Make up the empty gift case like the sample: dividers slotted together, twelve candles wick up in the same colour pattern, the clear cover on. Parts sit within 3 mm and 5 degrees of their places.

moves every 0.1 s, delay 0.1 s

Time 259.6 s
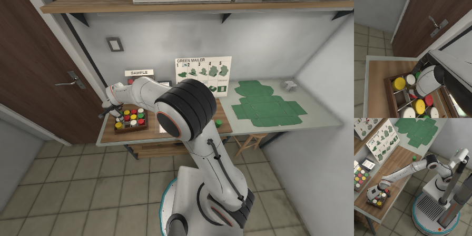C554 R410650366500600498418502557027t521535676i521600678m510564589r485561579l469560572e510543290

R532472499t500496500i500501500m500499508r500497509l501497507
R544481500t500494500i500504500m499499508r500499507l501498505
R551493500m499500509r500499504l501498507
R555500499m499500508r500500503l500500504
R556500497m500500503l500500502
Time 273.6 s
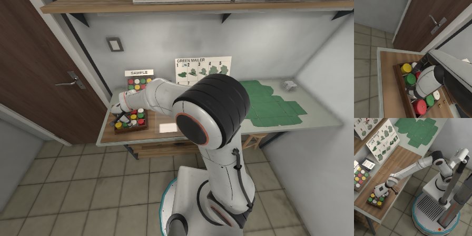C554 R424653357499600497418501558028t521532676i521600678m509563589r486560580l469559572e519536283

R501486499t500501500m500499505r500500504l500500503
R501484500m500499508r500499505l500498505
R501487500m500501510r500498511l501497509
R501492500t500500501m500500509r500498508l501499505
Rm500500507r500499506l500500504
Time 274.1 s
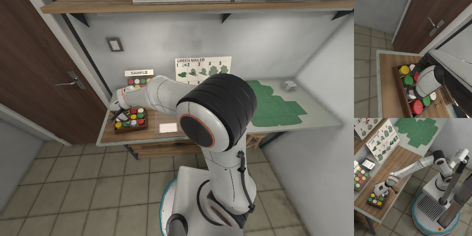C554 R424647357499600497418500558027t522533676i521600678m509562596r486558586l469557577e521535281

Rm500499505r500500503l500500502
Rm499500503r500500503l500500502
Ri500501500m499500503l501500502
Rt499490501i500514499m499503507r500500503l501499502
Rt499465501i500543493m498519534r499501517l501498508
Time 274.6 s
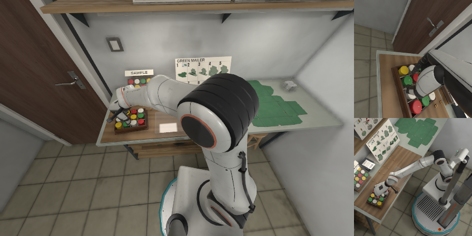C554 R424647357499600497418501558027t522533677i521601678m509561604r486557593l469557582e521535281

Rt500435488i501567479m497566553r495532554l499508543
Rt499432477i506565473m497609538r495593560l492557565
Rt498450474i505537480m499597512r493625529l486615532
Rt498476482i504514491r500597496l485613491
Rt501491491i504507494m501521492r502544484l493568467
